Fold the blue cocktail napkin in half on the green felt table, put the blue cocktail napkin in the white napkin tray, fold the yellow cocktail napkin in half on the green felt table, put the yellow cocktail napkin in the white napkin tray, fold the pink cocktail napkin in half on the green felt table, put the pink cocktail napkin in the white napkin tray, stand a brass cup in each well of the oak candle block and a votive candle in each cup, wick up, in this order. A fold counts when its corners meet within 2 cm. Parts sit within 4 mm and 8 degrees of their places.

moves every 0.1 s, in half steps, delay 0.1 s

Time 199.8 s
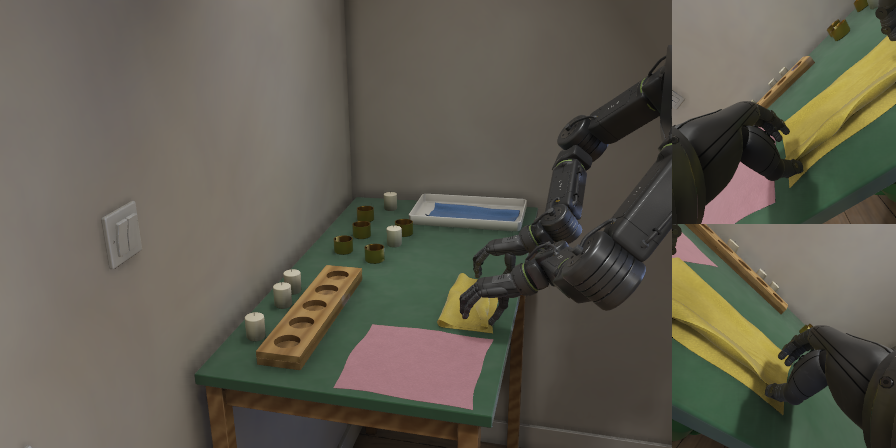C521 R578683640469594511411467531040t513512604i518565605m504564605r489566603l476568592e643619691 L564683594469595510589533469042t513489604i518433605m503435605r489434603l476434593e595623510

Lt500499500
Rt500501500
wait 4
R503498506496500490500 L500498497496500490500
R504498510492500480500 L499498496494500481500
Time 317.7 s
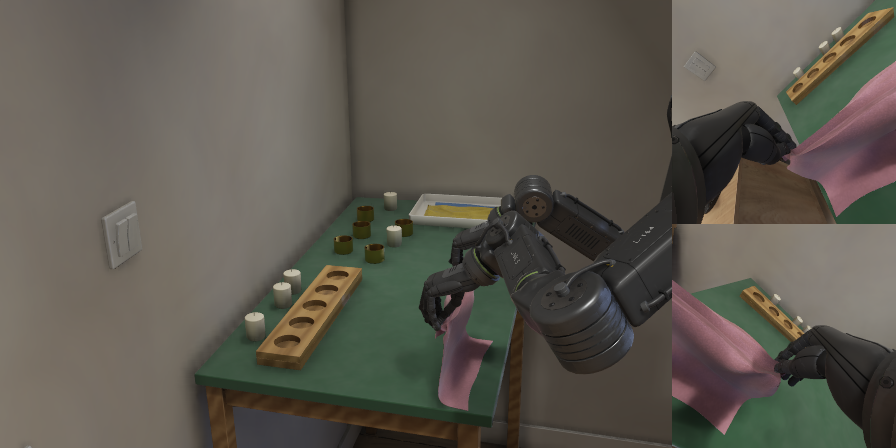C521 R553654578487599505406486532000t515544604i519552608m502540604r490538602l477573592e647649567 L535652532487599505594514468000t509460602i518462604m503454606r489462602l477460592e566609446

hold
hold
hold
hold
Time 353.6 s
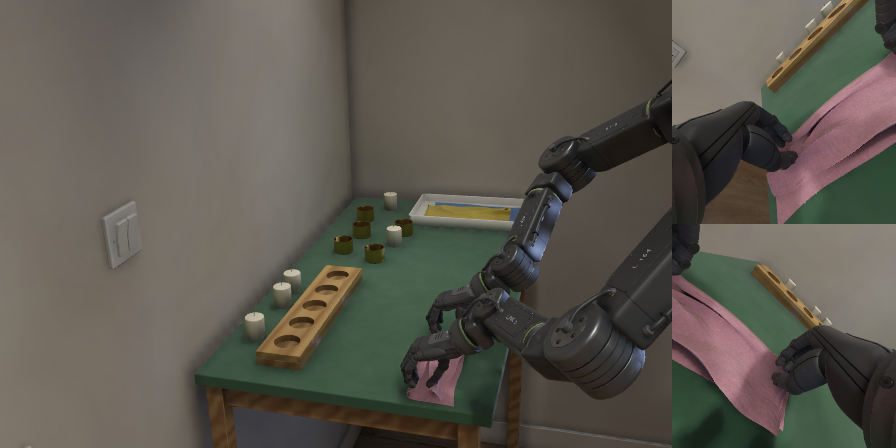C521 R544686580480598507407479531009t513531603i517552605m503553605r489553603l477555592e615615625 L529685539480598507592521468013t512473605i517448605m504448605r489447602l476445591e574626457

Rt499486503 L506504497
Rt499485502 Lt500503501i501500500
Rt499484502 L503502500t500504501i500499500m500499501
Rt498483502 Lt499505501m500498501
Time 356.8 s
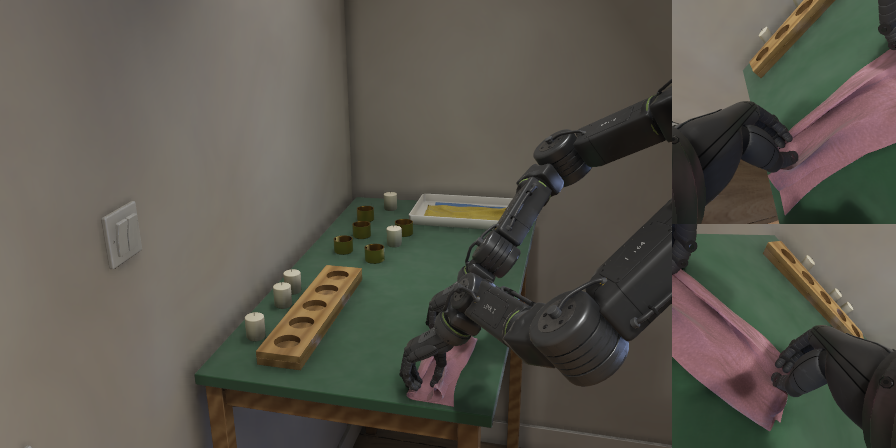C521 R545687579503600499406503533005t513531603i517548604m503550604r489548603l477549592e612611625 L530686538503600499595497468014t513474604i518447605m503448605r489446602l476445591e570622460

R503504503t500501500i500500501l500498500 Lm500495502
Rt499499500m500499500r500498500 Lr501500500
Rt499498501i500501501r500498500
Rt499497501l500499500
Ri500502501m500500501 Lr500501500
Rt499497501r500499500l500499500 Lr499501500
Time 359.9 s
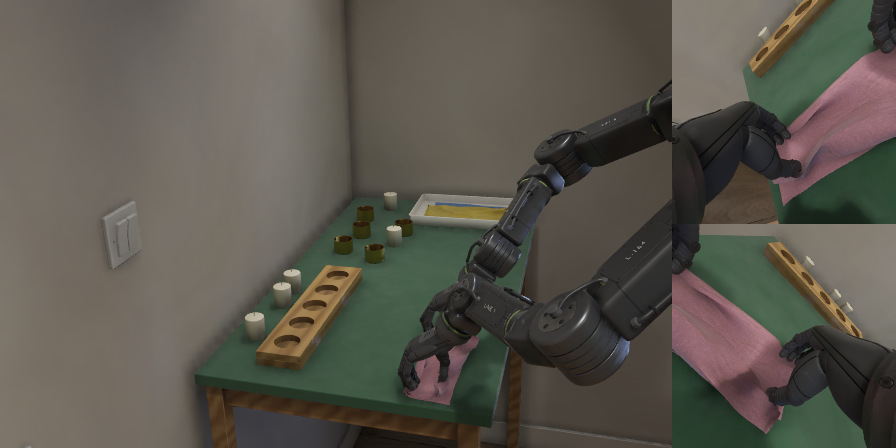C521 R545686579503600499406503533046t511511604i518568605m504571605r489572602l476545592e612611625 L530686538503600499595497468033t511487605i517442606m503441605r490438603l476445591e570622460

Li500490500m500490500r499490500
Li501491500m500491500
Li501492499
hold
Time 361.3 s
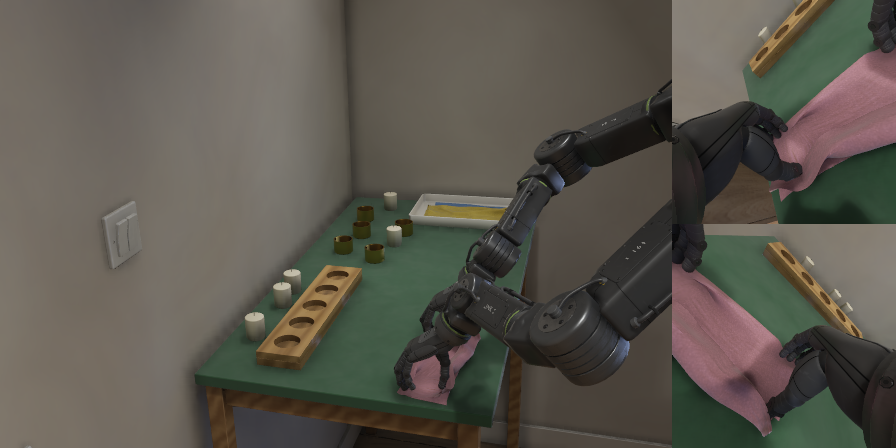C521 R545686579503600499406503533065t507491603i518568605m504571605r489572602l476545592e612611625 L530686538503600499595497468047t511489604i518428605m503430605r489427603l476445591e570622460

hold
hold
hold
Lt498509500
Lt497514500
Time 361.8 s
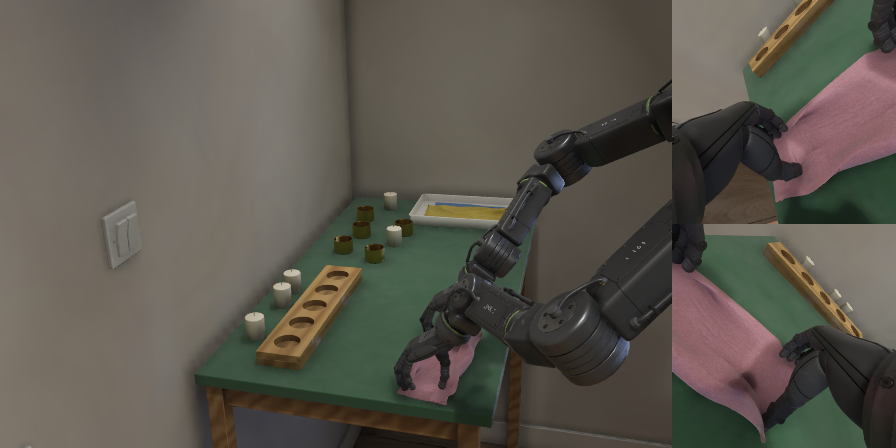C521 R545686579503600499406503533072t506485601i518568605m504571605r489572602l476545592e612611625 L530686538503600499595497468047t511489604i518428605m503430605r489427603l476445591e570622460

Lt497516499
Lt497515497
Lt498514496
hold
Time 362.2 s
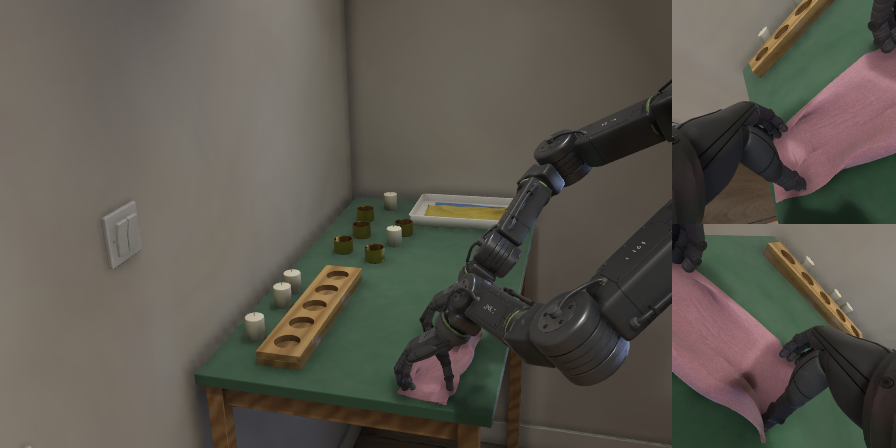C521 R545686579503600499406503533072t506485601i518568605m504571604r489572602l476545592e612611625 L530686538503600499595497468064t508506604i518428605m503430605r489427603l476445591e570622460

hold
hold
hold
R501500501 L500496500
R501494501500500500500 L500490500499500501500
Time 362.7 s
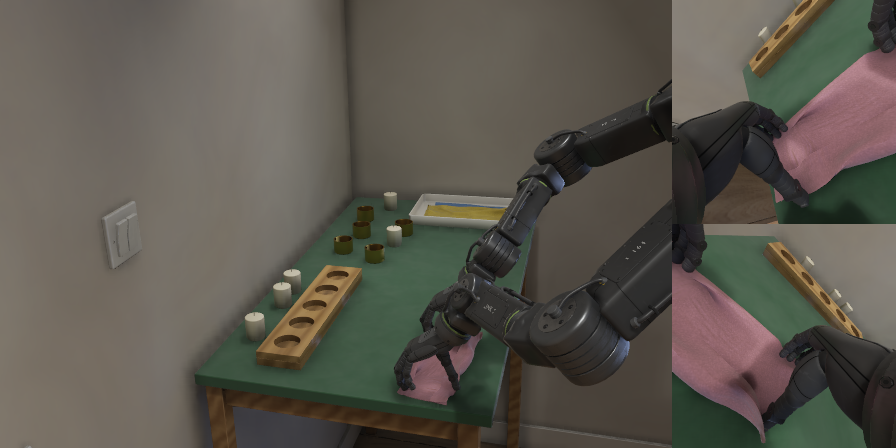C521 R545686579503600499406503533072t506485601i518568605m504571605r489572602l476545592e612611625 L530686538503600499595497468073t506515601i518428605m503430605r489427603l476445591e570622460

R501484501501500501500 L500480500500500503500
R503474500 L503472500
R503466500503500503500 L503466500501502504500
R504466499 L504466499501502504500
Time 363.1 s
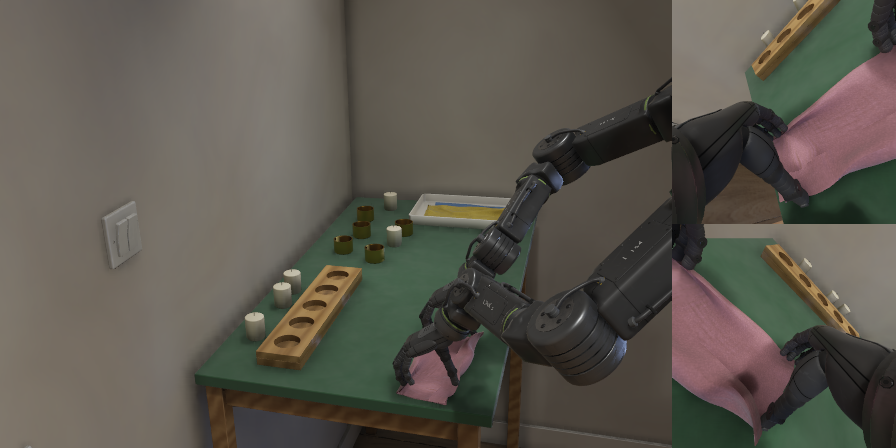C521 R545684580502600499406502533074t506485601i518572605m504572605r489572602l476545592e612610626 L530683539502600499595498468075t506515601i518428605m503428605r489427603l476445591e570622459

R503474500 L501476499
hold
hold
hold
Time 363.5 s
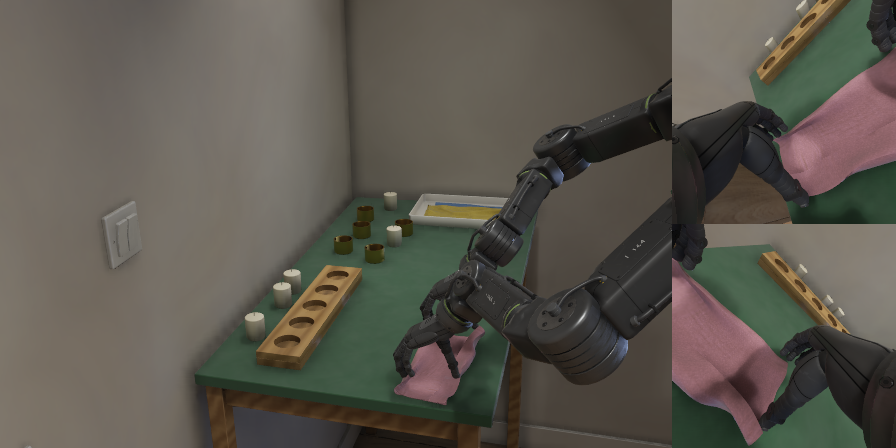C521 R545680580501600500405501533074t506485601i518572605m504572605r489572602l476545592e612609627 L530679538501600500594499467075t506515601i518428605m503428605r489427603l476445591e569621458

R503498497499500501500t507513504i500496500m499496500r500496500l500506500 Lt506487504i500505500m500504500r500503500l500504500
R504498496t507518504i500490500m499490500r500490500 L504498502503500500500t506481504i500510500m500510500r500509500
R506498495497500503500t506519503i500488500m500488500r500488500 L504498504504500499500t505480503i500513500m500512500r500512500
R507498493494500503500t502513500i500488500m500488500r500488500 L504498504507500499500t502486500i500512500m500513499r500512500
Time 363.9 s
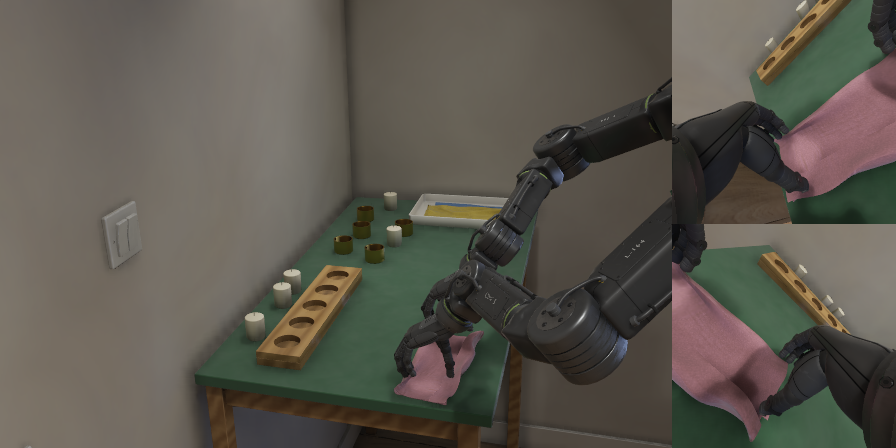C521 R545680579501600500406501533054t512498605i518565605m503566605r489566602l476550592e612609627 L530679539501600500594499467054t511501604i518435605m503434606r489433603l476448591e569621458

R507498490493500504500t500510500i500488500m500488500r500488500 L503498506507500499500t501489500i500511500m500513500r500513499
R507496490493500504500t500511500i500489500m500489500r500489500 L503498506507500499500t500489500i500510500m500511500r500511499
R507496490493500504500t500512500i500495500m500494500r500495500 L504498507507500499500t500488500i500505500m500505500r500506500
R507496490493500504500t500513500i500497500m500496500r500497500 L504500507507500499500t500487500i500504500m500503500r501504500
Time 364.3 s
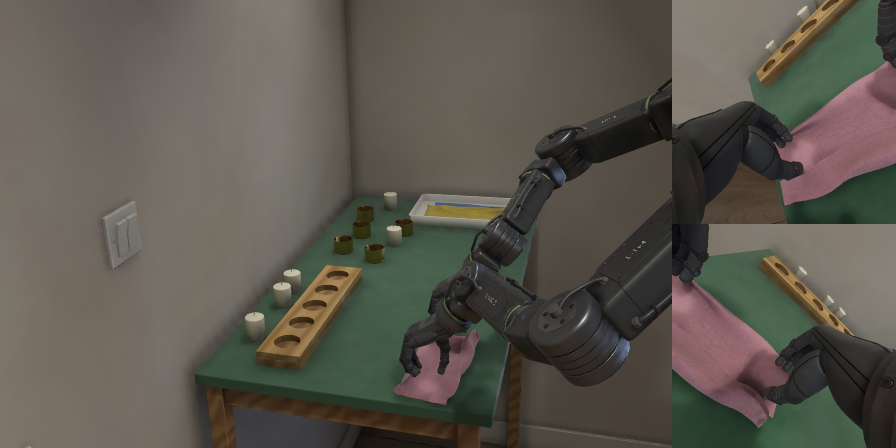C521 R546680578499600496406500533026t513513605i518551605m503552606r489551602l476551592e614609628 L530679540502600504594500467025t513486605i518449605m503449606r489448602l476449591e570621457

R507498490493500504500t500513500 L504498507507500499500t500487500
R507498490494500505500t500504499i500497499m500498499 L504498507507500499500t500496499i500503499m500502499
R507498490494500505500t501513496i499492497m500496498 L504498507508500500500t501488496i499507497m500504498
R506496492493500504500t500505500i499500500m500500499 L503498506508500500500t500496500i500499500m500500499
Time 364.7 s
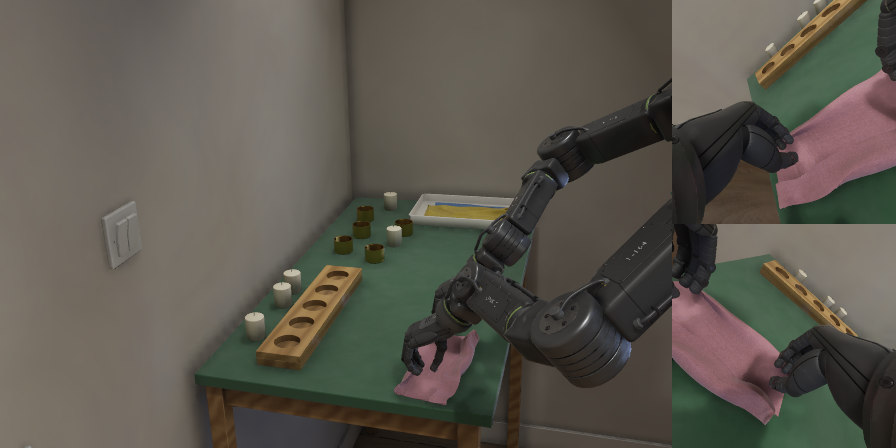C521 R547679576496600492406499533011t513525604i518548605m503549605r489550602l476551592e615610628 L530679541502600508594500467010t513474604i518452605m503451605r490451602l476449591e570621457

R506496492494498503500t500508499i500498500m500499500 L504498504507498499500t501492499i500502500m500501500
R506496492494498503500t501513495i500495498m500497499 L504498504507498499500t501487495i500505498m500503499
R507498493t500499501i500502501m500501501 L504498504t500502501i500498501m500499501
R506498495497500503500 Lt499505502
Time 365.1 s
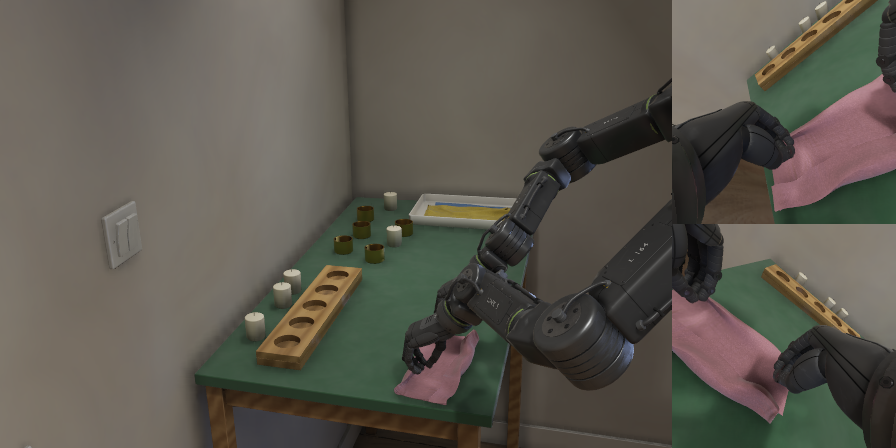C521 R547679575495599489405499532000t513536602i518544604m503546604r489550602l476551592e616610629 L531679542503599512595501468000t513464602i518455604m503454604r490451602l476449591e571622457

L501498501503500500500
hold
L503500500
hold
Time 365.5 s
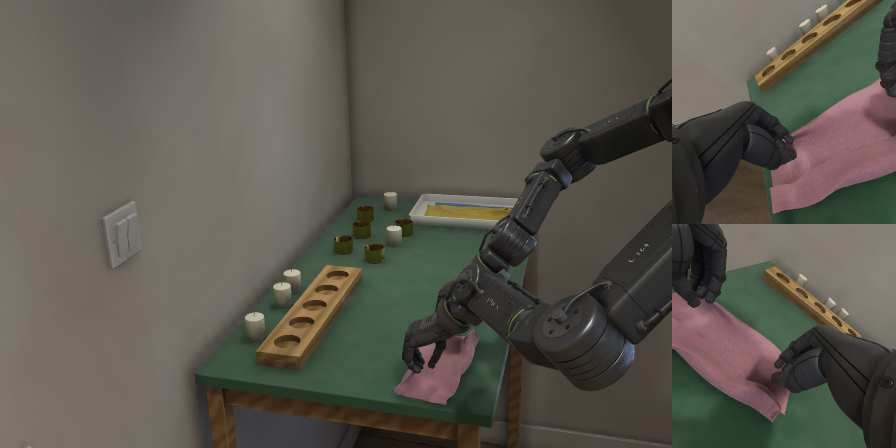C521 R548679574494599488405498532006t513530605i517549606m503549605r489550602l476551592e617611629 L531679543503599514595502468006t513470604i518451605m503451605r490451602l476449591e571622456

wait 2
R500504500 L501504499
R500510500499500501500 L501510499
R500518500500500503500 L503518500500502503500
R499524501 L504522499
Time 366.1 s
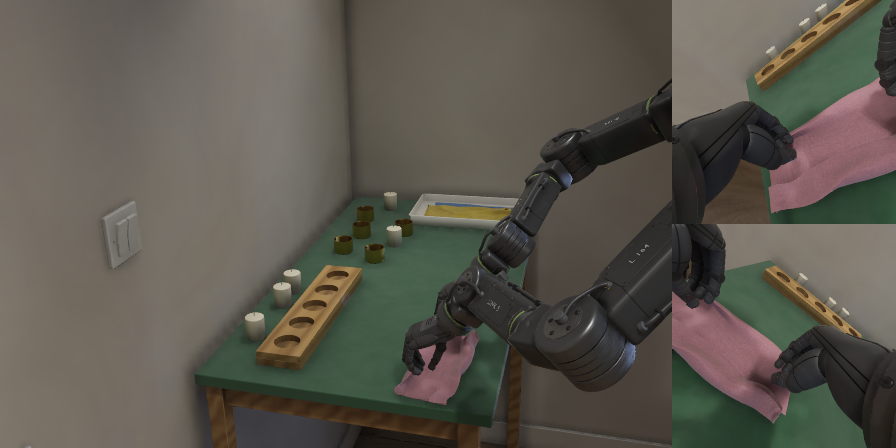C521 R548680574494599488405498532006t513530605i517549606m503549605r489550602l476551592e617611629 L531680543503599514595502468006t513470604i518451605m503451605r490451602l476449591e571622456

R497526500 L504524499
R499524501500500503500 L504524499500500503500
R499520501 L503520500
R499516501500500503500 L503516500
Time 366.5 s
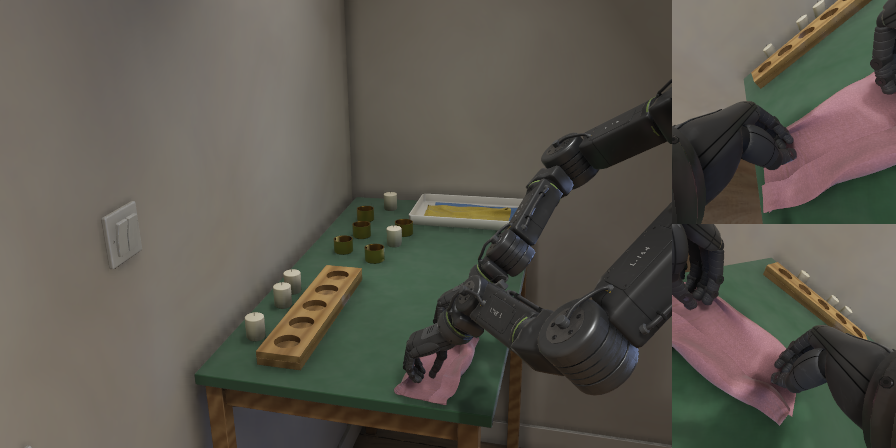C521 R547684574493599488405497532006t513530605i517549606m503549605r489550602l476551592e617614628 L531684543501599514594503467006t513470604i518451605m503451605r490451602l476449591e572624457

L501508499501500501500
L501504499
hold
hold
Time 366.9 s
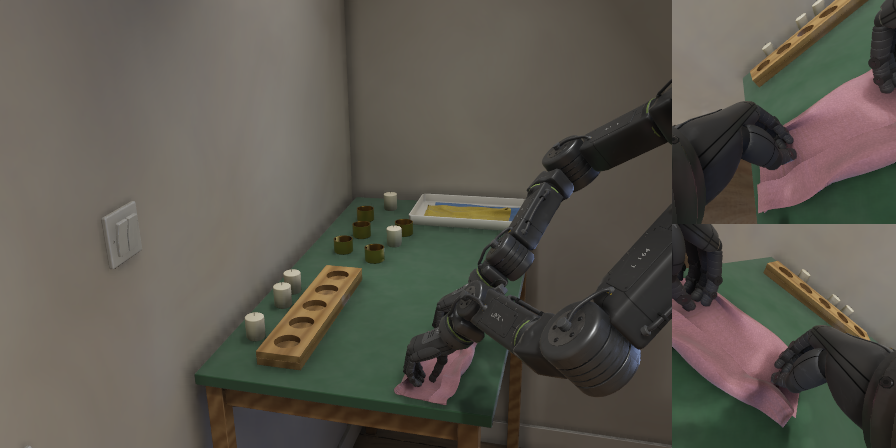C521 R547686575492599488405496532006t513530605i517549606m503549605r489550602l476551592e618615627 L531686543501599514594504467006t513470604i518451605m503451605r490451602l476449591e573625457

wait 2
R501502499 L503500500
L503502500
R501504499 L503504500
R501504499
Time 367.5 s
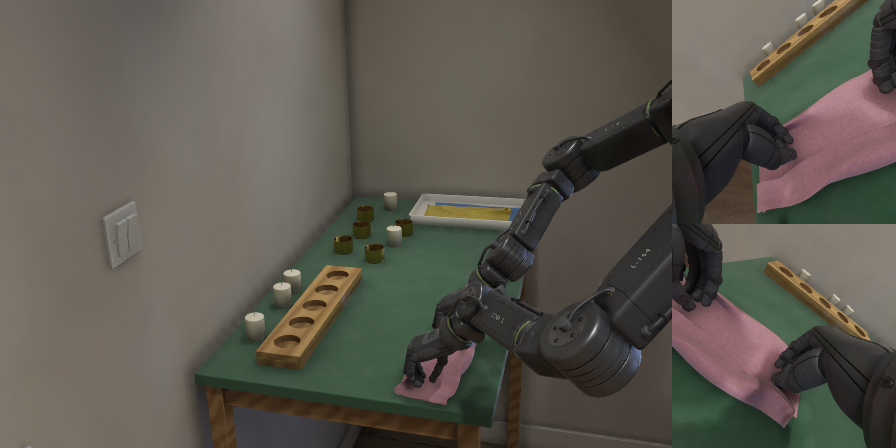C521 R546686575492599488405496532006t513530605i517549606m503549605r489550602l476551592e617615627 L531686543501599514594504467006t513470604i518451605m503451605r490451602l476449591e573625457

Rm500501500 L501504499
R501504499
hold
Rt500499500
hold
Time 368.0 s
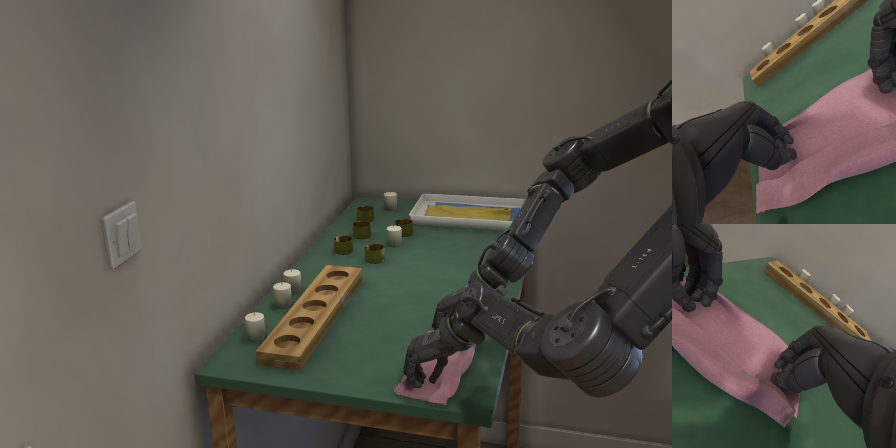C521 R546686575492599488405496532006t513530604i517549606m503549605r489550602l476551592e617615627 L531686543500599514594504467006t513470604i518451605m503451605r490451602l476449591e573625458

R501502499 Lm500499501
Rm500501501
Lt500501501
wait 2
Lt500501500
Rt499494500i500506500m500507500r500507500
Rt498484500r501508500
Ri500506500m500507500r501508500 Lm500498501
Ri500507500m500509501r500509500 Lt500501500
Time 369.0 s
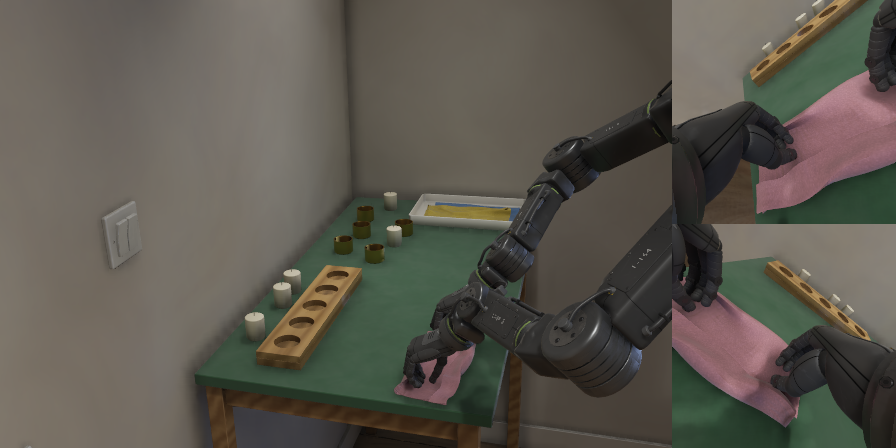C521 R546686575491599488405496532016t512525604i517554605m503554605r490556602l476551592e617615626 L531686543500599514594504467006t513470605i518451605m503452605r490451602l476449591e573625458

Ri500508500m500509501r500509500 L503504500
Ri500508500m500509501r499509500
Ri500509500m500508500
hold
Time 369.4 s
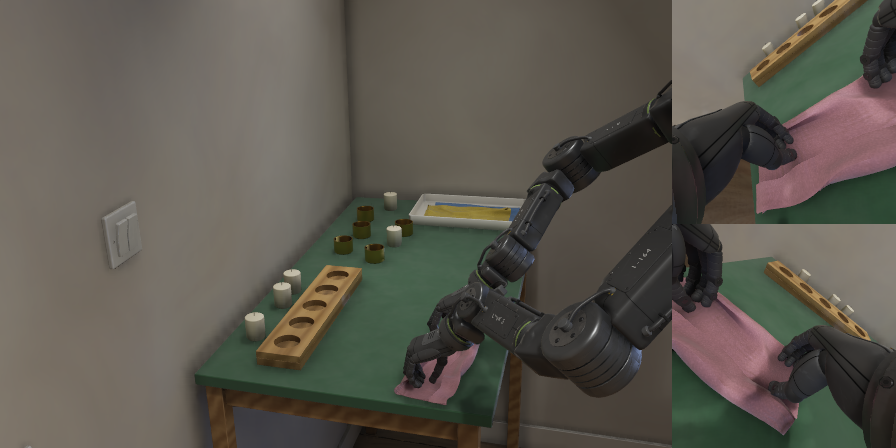C521 R546686575492599488405496532031t511519604i517563606m503563605r489567602l476551592e617615627 L531686543500599514594504467007t513470604i518451605m504451605r490451602l476449591e573625458

hold
Lt500501500
Lm500497502
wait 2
Lt498515500i500494500m500493500r500493500
Lt498516500m500493499
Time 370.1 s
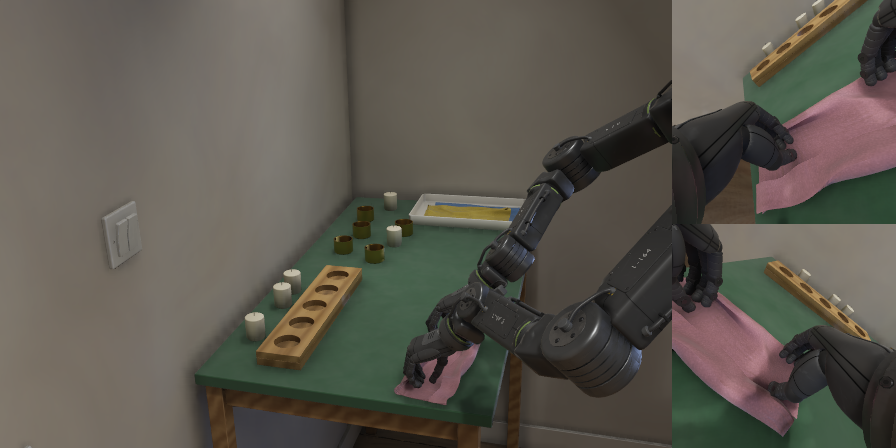C521 R546686575492599488405496532037t511518604i517568605m503567605r489568602l476551592e617615627 L531686543500599514594504467007t513471604i518451605m504451605r490451602l476449591e573625458

Li500494500m500493500r500492500
Li500492500m500491501r500491500
Li500492500m500490501r500491500
Li500491500m500490501r500491500
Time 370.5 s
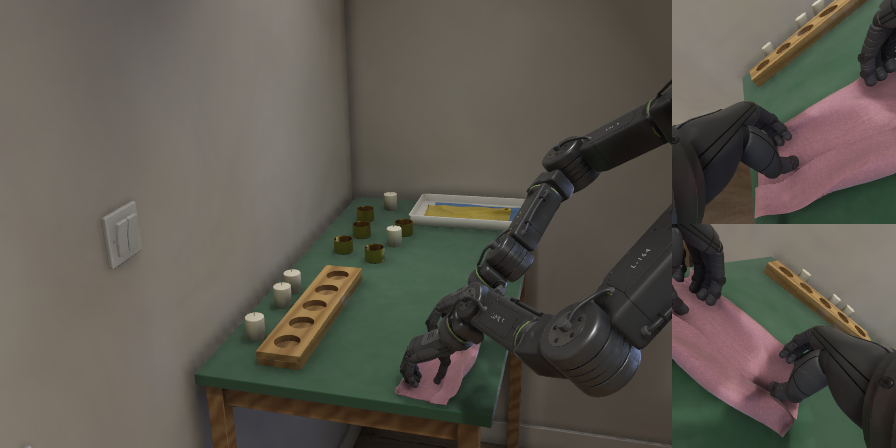C521 R546686575492599488405496532037t511518604i517568605m503567605r489568602l476551592e617615627 L531687543501599514594504467024t511480603i518443605m504444605r490441602l476449591e573625458

Li500492500m500492501
hold
hold
Lm500497500
hold
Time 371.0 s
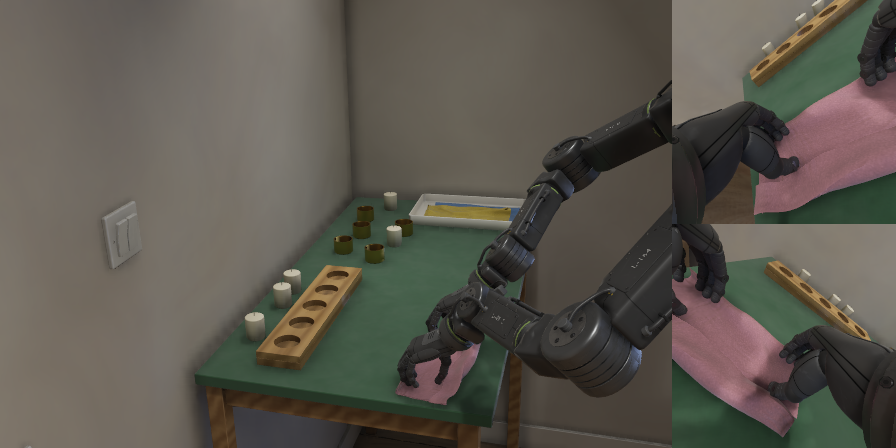C521 R546686575492599488405496532037t511518604i517568605m503568605r489568602l476551592e617615627 L531686543501599514594504467033t511481603i518435605m504435605r490432602l476449591e573625458

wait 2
R504502499503500503500 L501502499500500503500
R504502499503500506500 L503502497503500506500
R504502499504500510500 L504502499502500509500
R504502499504500510500 L504502499504498510500
R504502499504500510500 L506502497504498510500
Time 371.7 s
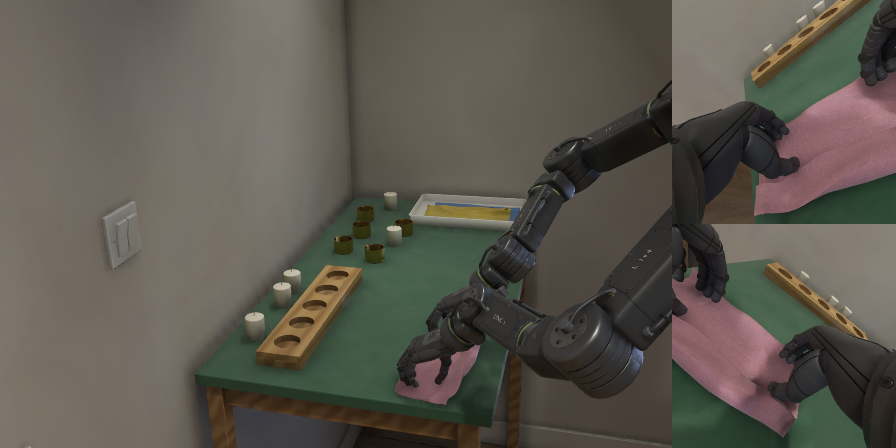C521 R546686575489599489406493532037t511518604i517568605m503568605r489568602l476551592e618616627 L531686543498599515594507467035t511481604i518434605m504434605r490432602l476449591e574626457

R504502499502500509500
R504502499503500506500
L501504499500500503500
R503504500
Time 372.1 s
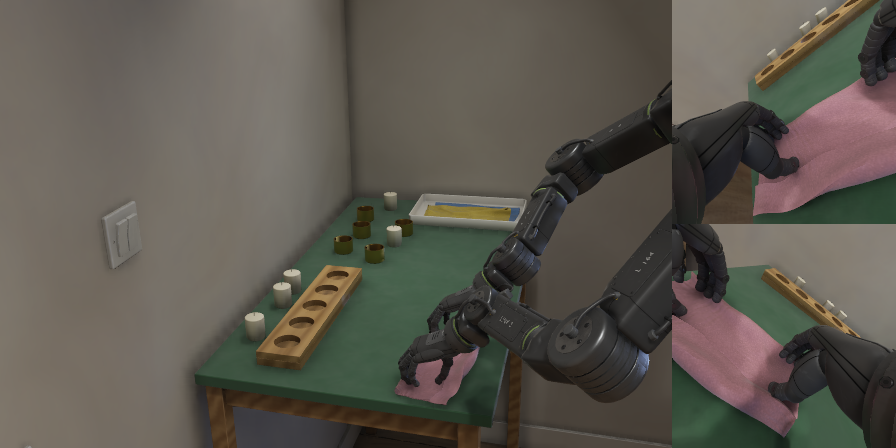C521 R546686574485598490406488532037t511518604i517568605m503568605r489568602l476551592e619617626 L531686543494598517594511468036t511481603i518432605m504433605r490432602l476449591e575627457

hold
hold
R501500499 L501500499
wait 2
R503500500
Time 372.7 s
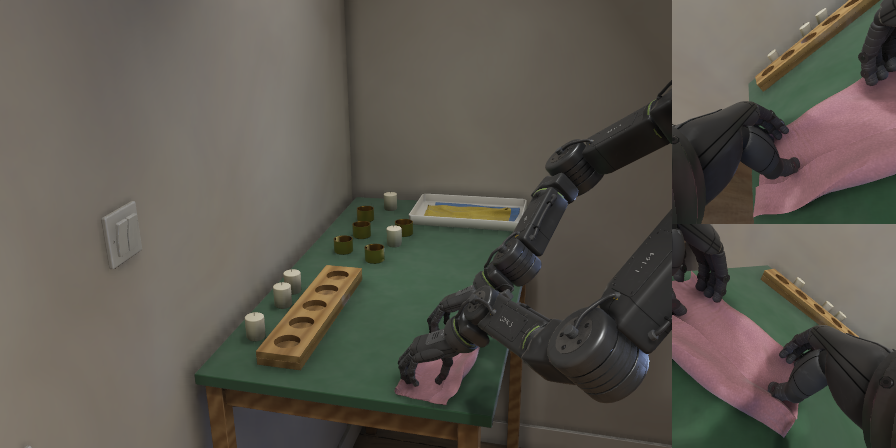C521 R546686574484598491406488532038t511517604i517568605m503568605r489568602l476551592e619617626 L531686543493598517594512468037t511482604i518432605m504433605r490432602l476449591e575627457

R503500500 L503500500
Rt501507500i500491500m500491500r500491500
Rt501514500i501494501m499494502r499493502
Ri501494501m500494502r499493501
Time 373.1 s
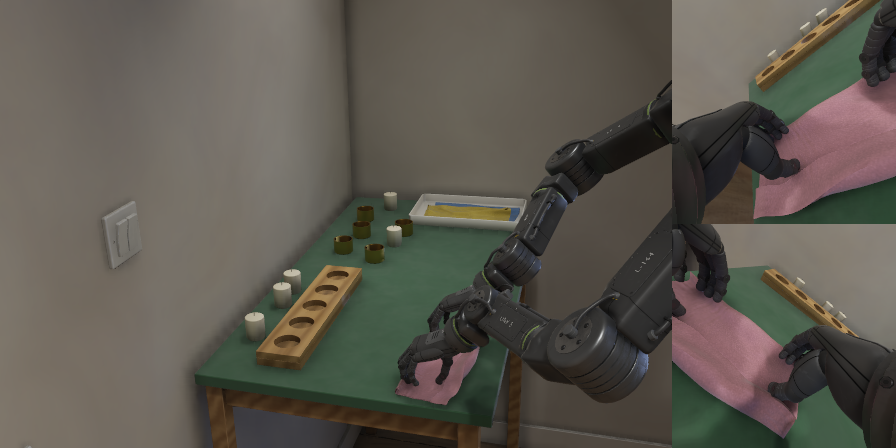C521 R546686574484598491406488532032t512519604i517563606m503563605r489564602l476551592e619617626 L531686543493598517594512468038t511483604i518432605m504433605r490432602l476449591e575627457

Ri501494501m500493501r500492500
Ri500493500m500491499r501491499
Ri500492499m500491498r501491499
Ri499491498m500492498r501493499
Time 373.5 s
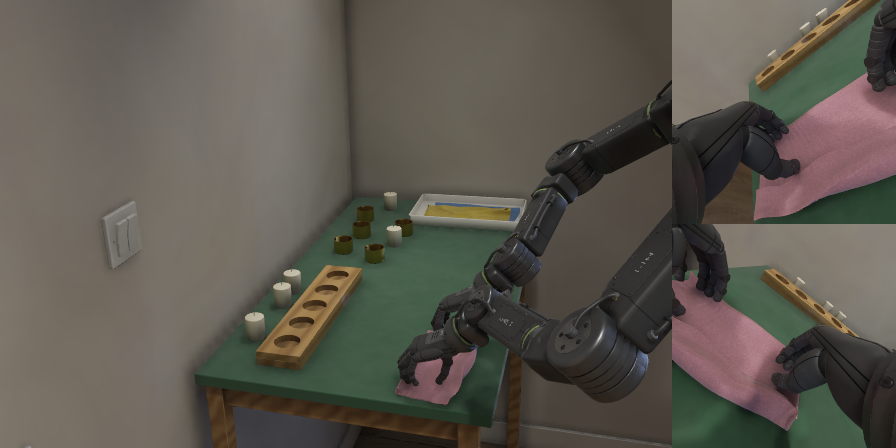C521 R546686575484598491406488532012t512530604i518556607m503554606r489554603l476551592e619617626 L531686543493598517594512468039t511484604i518432605m504433605r490432602l476449591e575627457

Ri499493499
hold
hold
hold
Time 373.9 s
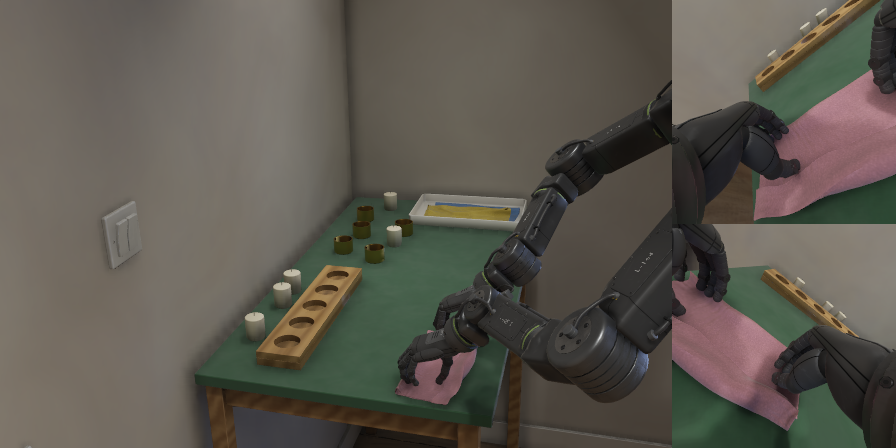C521 R546686575484598491406488532005t512531604i517548605m503548605r490549602l476551592e619617626 L531686543493598517594512468039t511484604i518432605m504433605r490432602l476449591e575627457

Lt501493500i500509500m500508500r500508500
Lt502486501i501506501m499506502r498507502
Li501506501m499506502r498507502
Lt501490500i500506501m500507501r499508501
Li500507501m500508500r501510499
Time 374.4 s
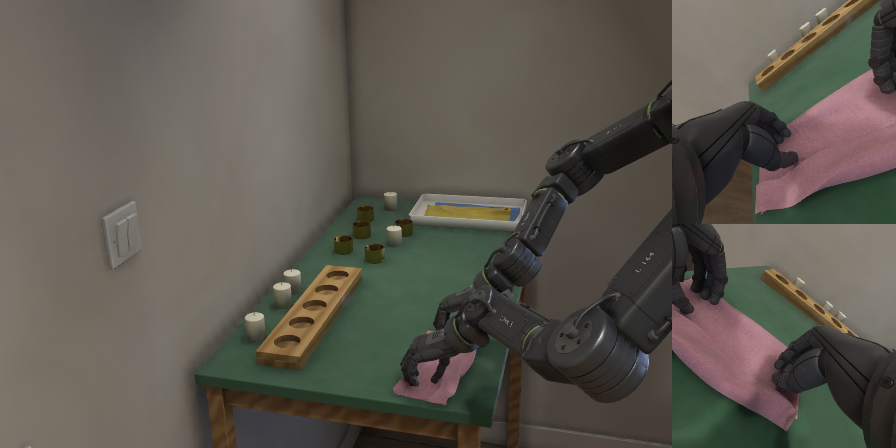C521 R546686575484598491406488532004t512531604i517548605m503548605r490549602l476551592e619617626 L531686543493598517594512468021t513472605i518439606m503439607r488440604l476449591e575627457

Li500508500m500509499r501510498
Li499509499m500508499
Li499507498
hold
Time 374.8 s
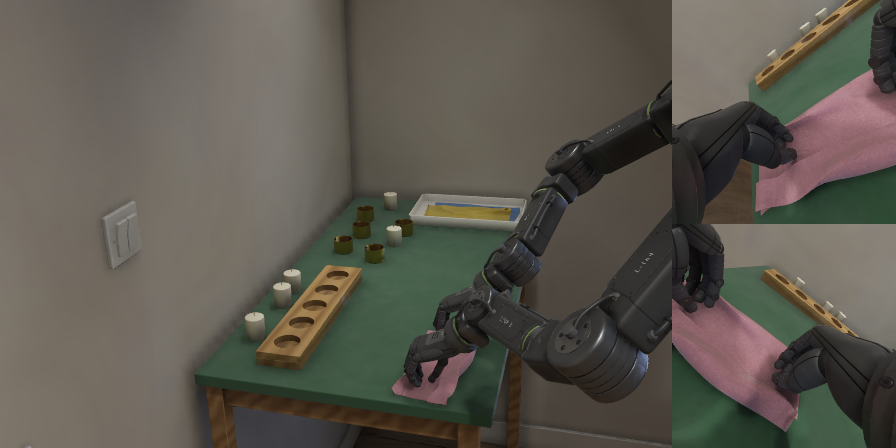C521 R546686575484598491406488532004t512531604i517548605m503548605r490549602l476551592e619617626 L531686543493598517594512468007t513469605i518449606m503450606r489451602l476449591e575627457

Lm500501499
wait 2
R501498499499500499500 L501498499500500497500
R501498499497500494500 L501498499499500496500
R500498500498500491500 L500498500498500491500
R500498500495500488500 L500498500496500490500
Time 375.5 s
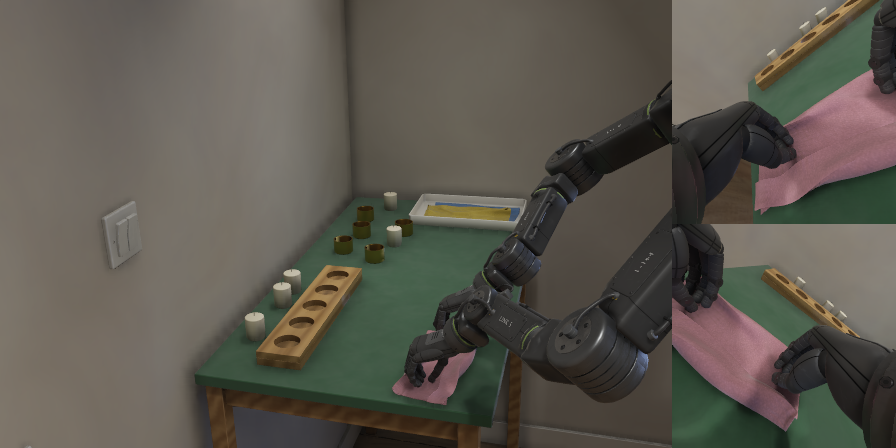C521 R546686574485598490406489532004t512531604i517548605m503548605r490549602l476551592e619617626 L531686543494598517594511468004t513469604i517452605m503452605r489451602l476449591e575627457

R500498500495500488500 L500500500496500487500
R500498500496500487500 L500500500496500487500
R500500500496500490500 L500500500496502490500
R500500500498500491500 L501498501498502491500
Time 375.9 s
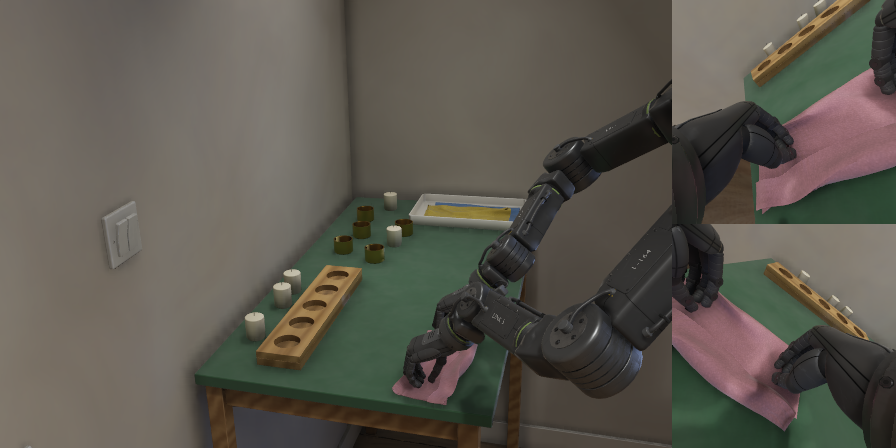C521 R546686574492599488405496532004t512531604i517548605m503548605r490549602l476551592e618615627 L531686543501599515595504468004t513469604i517452605m503452605r489451602l476449591e574626458

L501498501499500496500
hold
hold
hold
